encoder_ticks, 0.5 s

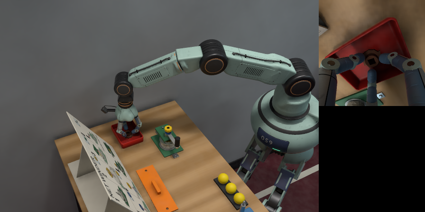R joints 45 57 51 8 65 125, 451 -479 29, 0 1 -100, -99 -12 0, 30, tips 0 -23 146, 20 12 146, -20 12 146. Torso joints 221. Base. Camera 1207 342 1118, -58 -49 -65, -65 76 0
2563,2700,2624,2140,2792,3469,30,0,-23,146,20,12,146,-20,12,146,221,0,0,2048

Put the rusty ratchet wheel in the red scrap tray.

2560,2526,2837,2118,2622,3478,42,0,-31,146,26,15,146,-27,15,146,221,0,0,2048
